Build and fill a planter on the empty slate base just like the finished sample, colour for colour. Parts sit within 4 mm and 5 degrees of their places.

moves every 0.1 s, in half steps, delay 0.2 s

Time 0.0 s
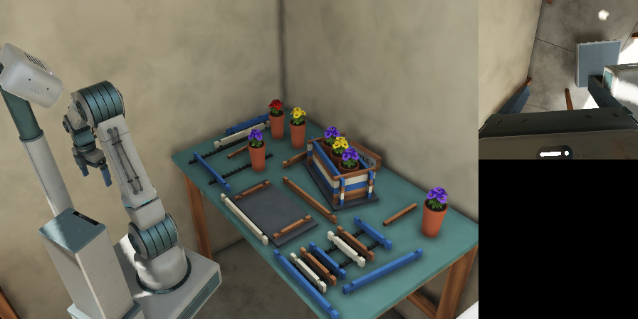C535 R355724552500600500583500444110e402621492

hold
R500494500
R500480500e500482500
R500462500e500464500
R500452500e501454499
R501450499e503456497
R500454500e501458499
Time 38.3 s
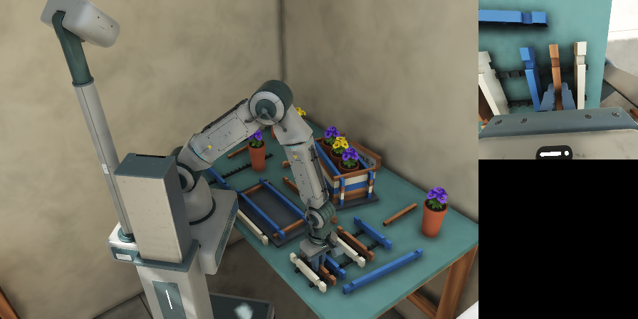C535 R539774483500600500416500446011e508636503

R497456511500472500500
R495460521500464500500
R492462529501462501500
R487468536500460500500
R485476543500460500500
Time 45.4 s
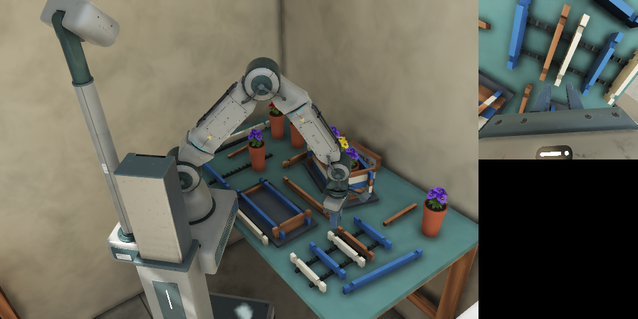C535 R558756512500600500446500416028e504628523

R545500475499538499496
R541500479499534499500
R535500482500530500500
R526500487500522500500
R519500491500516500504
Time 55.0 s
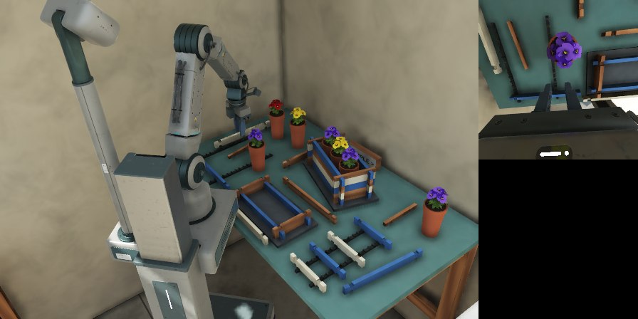C535 R479730623500600500552500415024e456612560

R475504612
R474510611501502499500
R474516611
R474526608
R477540602501500501503
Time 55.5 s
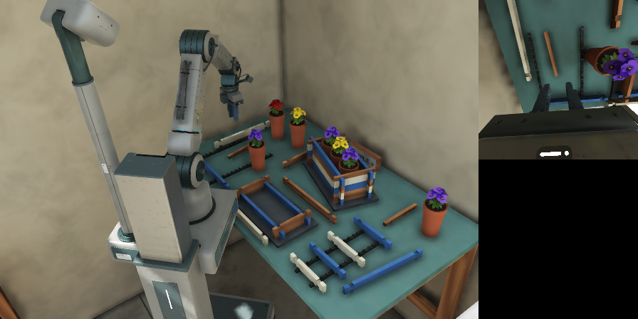C535 R472730652500600500552499414028e456623578

R480558594
R482572581503502500495
R487580557501502499500
R491580535
R496566517
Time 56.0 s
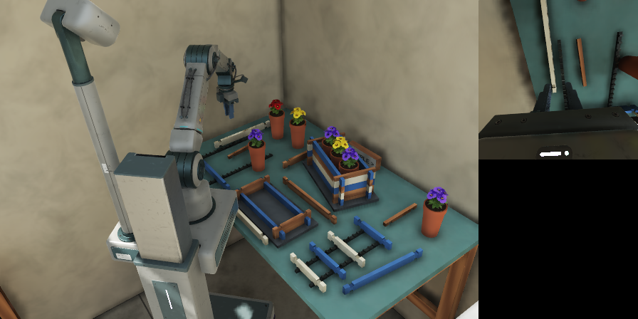C535 R466746677500600499551500414026e454646601

R500546506
R500522500
R501508499
hold
hold
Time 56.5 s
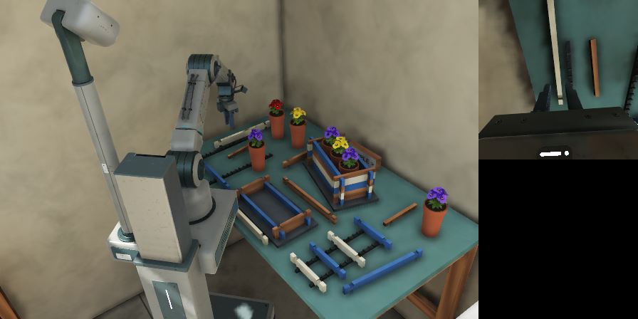C535 R465756680500600500551500414026e454653605

R497526497e510512505
R496554496e509528513
R496570496
R496566498500498500500
R499552499
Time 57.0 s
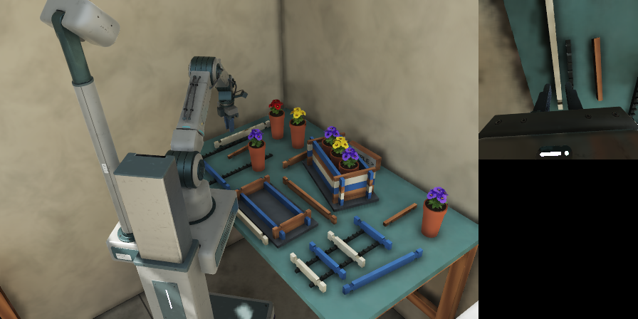C535 R465766679500600500551500414026e455658607

R501540499
R501524499
R500512500
R500504500
hold
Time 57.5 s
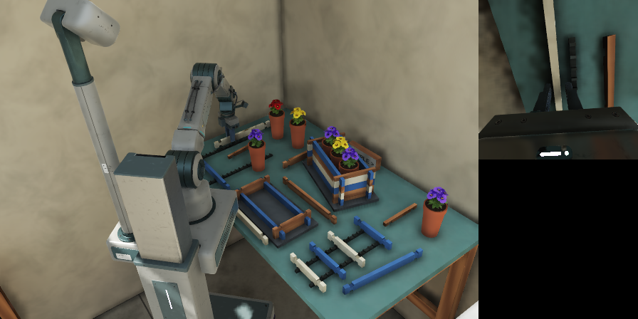C535 R465775679500600500551500414026e456664609

R500500500500500500481
R500500500
hold
hold
hold
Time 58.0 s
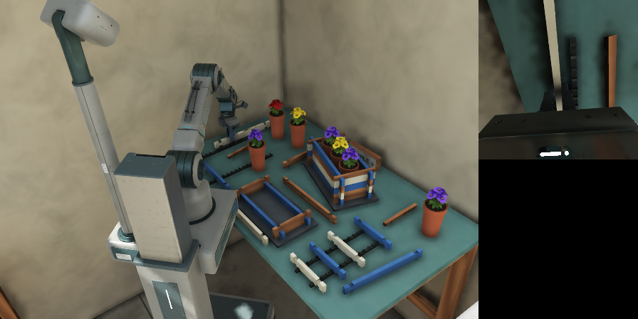C535 R465775679500600500551500414011e456664610

hold
R500478500
R500452500
R500426500
R500412500
R501400501
R500392500
